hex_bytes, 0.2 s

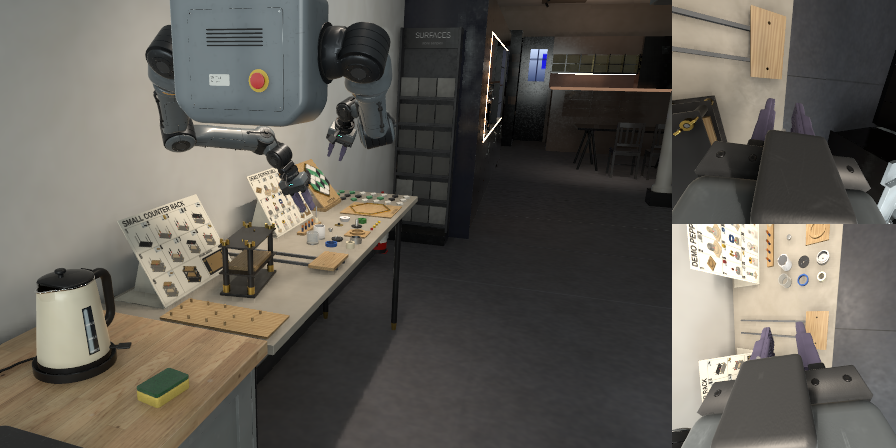R 4 275 1966, -20 81 55, 94 33 -13, 33. L -94 443 1841, 44 88 19, 85 -34 -40, 27. Base. Camera 690, 0 26 96, 100 -2 0

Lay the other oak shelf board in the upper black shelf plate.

800800800800800800A539358658D27407BB804B7A800800800
